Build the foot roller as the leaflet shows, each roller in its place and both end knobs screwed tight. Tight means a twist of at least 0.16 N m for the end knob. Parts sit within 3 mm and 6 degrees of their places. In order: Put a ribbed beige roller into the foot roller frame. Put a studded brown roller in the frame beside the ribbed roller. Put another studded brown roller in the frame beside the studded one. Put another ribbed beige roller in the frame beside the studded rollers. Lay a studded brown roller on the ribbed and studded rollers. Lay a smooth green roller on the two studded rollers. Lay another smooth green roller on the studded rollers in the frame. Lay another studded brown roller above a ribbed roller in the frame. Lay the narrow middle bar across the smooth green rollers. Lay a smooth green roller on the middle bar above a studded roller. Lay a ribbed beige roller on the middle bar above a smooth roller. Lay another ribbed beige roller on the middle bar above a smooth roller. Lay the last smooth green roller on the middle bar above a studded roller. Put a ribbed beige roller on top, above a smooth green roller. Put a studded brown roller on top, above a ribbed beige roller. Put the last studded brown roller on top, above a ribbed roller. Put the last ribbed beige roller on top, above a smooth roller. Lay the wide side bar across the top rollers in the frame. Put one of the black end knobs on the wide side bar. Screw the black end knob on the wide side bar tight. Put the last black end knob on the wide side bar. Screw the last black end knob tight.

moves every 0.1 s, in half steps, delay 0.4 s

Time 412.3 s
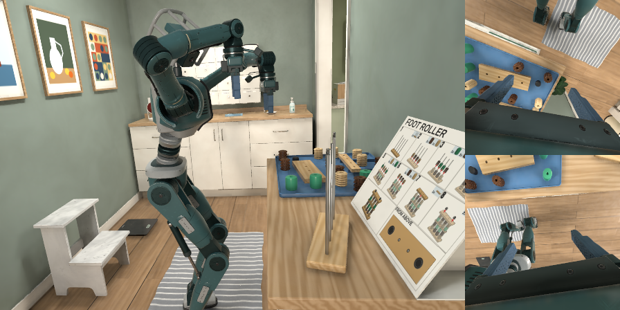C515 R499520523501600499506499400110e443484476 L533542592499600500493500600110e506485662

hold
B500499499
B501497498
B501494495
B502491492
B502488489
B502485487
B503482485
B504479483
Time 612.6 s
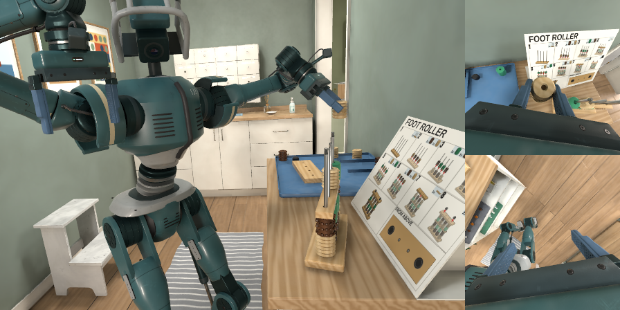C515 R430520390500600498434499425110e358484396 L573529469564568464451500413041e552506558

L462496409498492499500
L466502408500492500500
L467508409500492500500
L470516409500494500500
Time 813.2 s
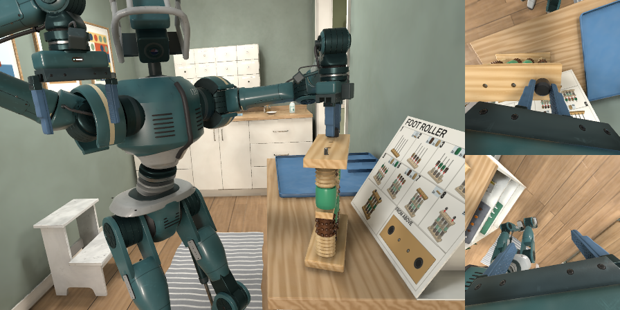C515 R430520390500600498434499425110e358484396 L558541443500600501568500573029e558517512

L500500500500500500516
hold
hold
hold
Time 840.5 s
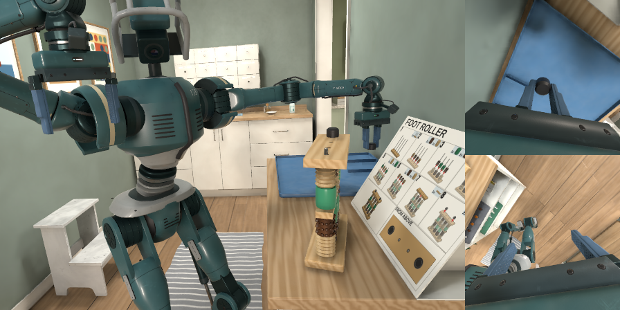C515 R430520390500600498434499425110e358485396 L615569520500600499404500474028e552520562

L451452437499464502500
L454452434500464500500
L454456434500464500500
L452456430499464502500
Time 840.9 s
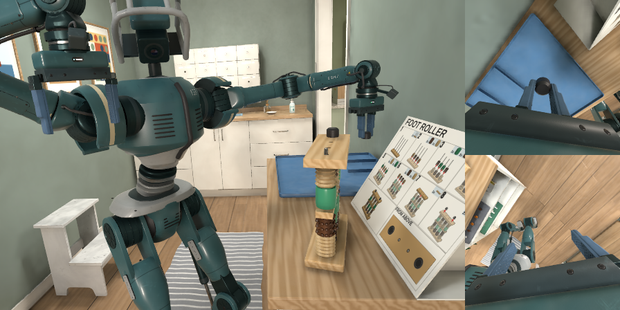C515 R430520390500600498434499425110e358485397 L605557508500600500413500451028e553516561

L449456427499464502500
L450460426502462501500
L450464423500462500500
L450466423500462500500
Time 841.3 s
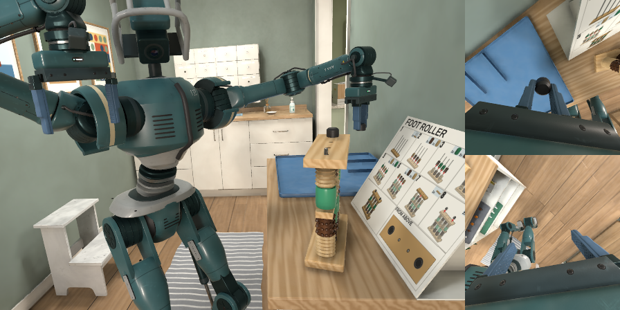C515 R430520390500600498434499425110e358485397 L597548496501600499427500432028e554513557

L448466422499462502500e506470447
L451470422499460502500
L454474421500460500500
L457478421500462500500
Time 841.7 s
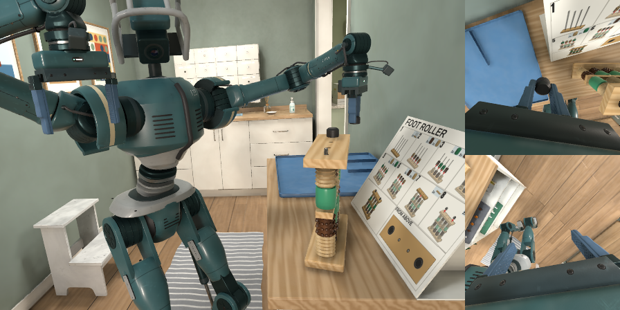C515 R430520390500600498434499425110e358485397 L584539479501600500450500413028e556507545

L457480418500462500500e493468434
L457484421500462500500e486460436
L457486421500462500500e485466435
L458488422498462499500e483476433
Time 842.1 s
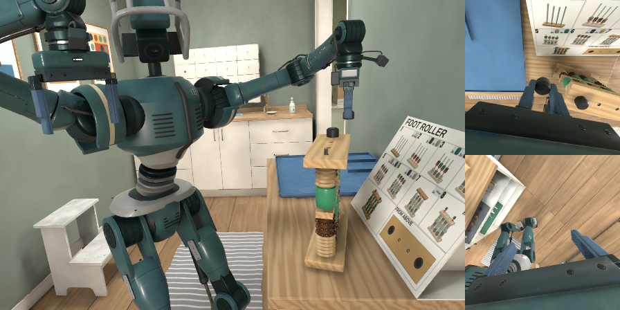C515 R430520390500600498434499425110e358484396 L574533462500600500476500403028e557502531

L458488422500460500500
L461488422500460500500
L463488424499462502500
L466492426497462500500
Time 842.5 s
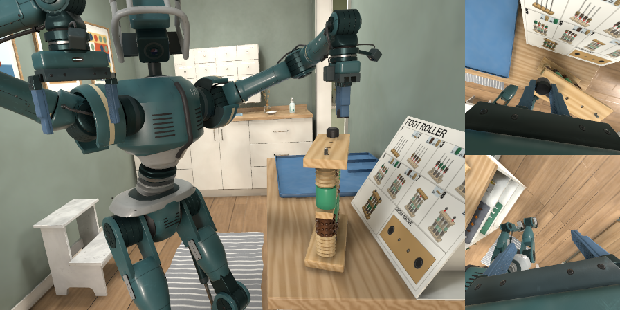C515 R430520390500600498434499425110e358484396 L565530446501600500504500400028e554495517

L467496427498462499500
L469498429500462500500
L470500427500462500500
L470502427500462500500
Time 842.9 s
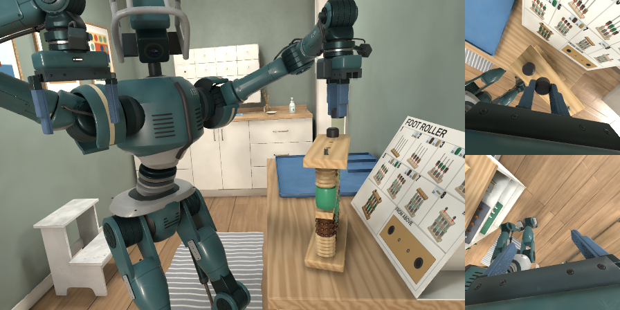C515 R430520390500600498434499425110e358484396 L557528430500600500532500405028e548492502

L470502430500462500500
L474504441498466499500
L476504454498472499500
L482504466498480499500
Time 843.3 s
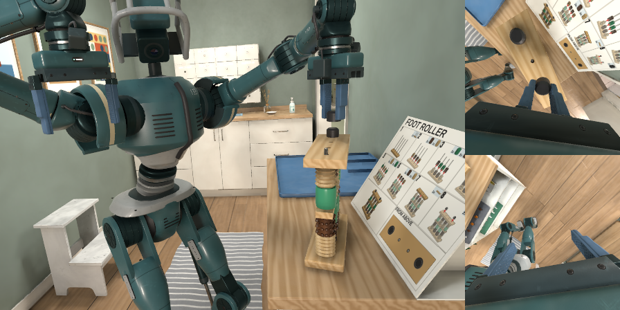C515 R430520390500600498434499425110e358484396 L550528415500600501557501418028e539492486

L487504476500486500500
L493502486500492500500
hold
hold
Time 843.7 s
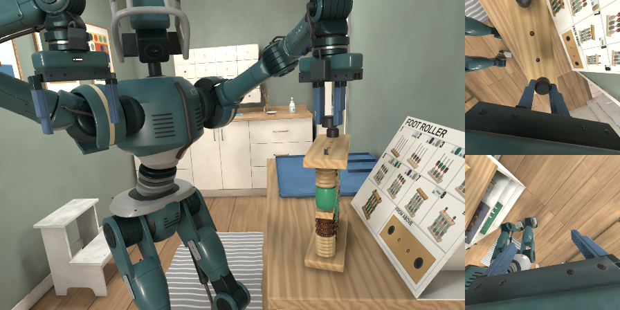C515 R430520390500600498434499425110e358484396 L545528405500600500573500432028e530493475

hold
L498508499
L496516499
L496524499
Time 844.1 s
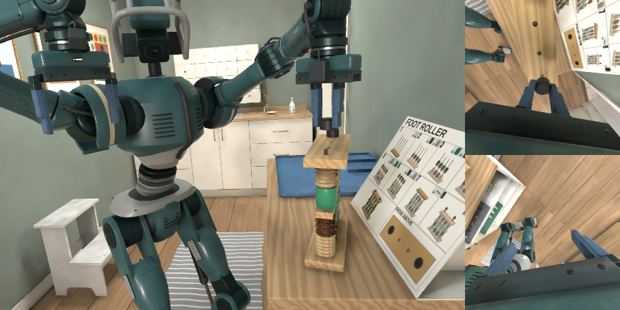C515 R430520390500600498434499425110e358484396 L544529403500600500575500434028e528494473

L496526499
L497526497
L498522499
L502516501
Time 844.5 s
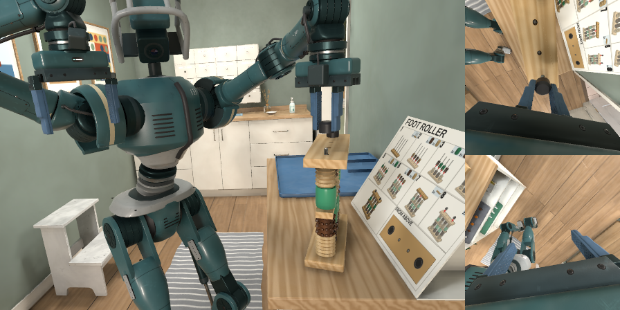C515 R430520390500600498434499425110e358484396 L543531403500600500575500434028e529494474

L502510501
L502506501
L500502500
hold
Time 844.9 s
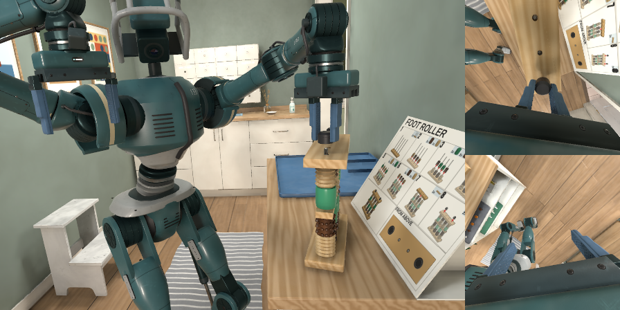C515 R430520390500600498434499425110e358484396 L543536403500600500575500434028e532496475

hold
hold
L498502499
hold
L498506499
